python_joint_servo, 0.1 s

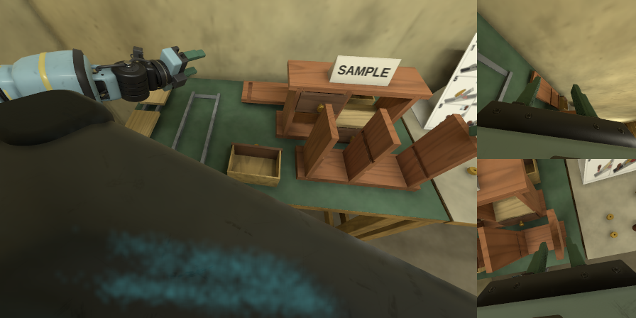R joints 83 46 -43 94 -113 95 13, 586 -305 242, 39 16 -91, 37 -93 0, 36. L joints 75 85 -77 119 -11 -25 -25, 546 403 210, 96 -16 -24, 12 -54 83, 60. Torso joints 478. Base. Head 28 58. Camera 124 32 535, 47 25 -85, 47 -88 0
right.servo_j([1.440, 0.802, -0.748, 1.639, -1.972, 1.657, 0.232])
right.gripper.move(0.036)
left.servo_j([1.315, 1.483, -1.351, 2.074, -0.193, -0.438, -0.433])
left.gripper.move(0.060)
torso.move(0.478)
base.move(0.000, 0.000, 0.000)
head.move(0.489, 1.013)

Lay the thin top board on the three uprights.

right.servo_j([1.440, 0.802, -0.748, 1.639, -1.972, 1.656, 0.232])
left.servo_j([1.285, 1.292, -1.340, 2.078, -0.131, -0.747, -0.349])
head.move(0.492, 1.012)
